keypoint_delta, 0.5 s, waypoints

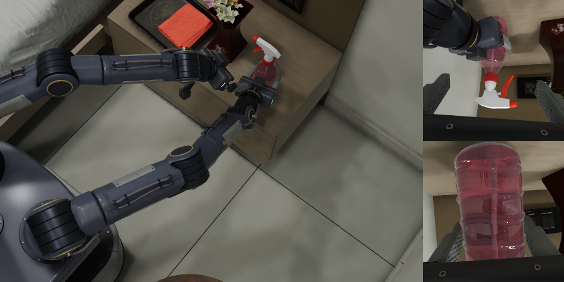R 216 1762 1009, 39 37 84, -91 0 42, 71. L 100 1598 924, 55 74 39, -58 0 82, 110. Camera 2217, 3 91 41, 100 -3 0

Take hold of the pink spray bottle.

R475474488496501495526513486 L487495512507513486514482494
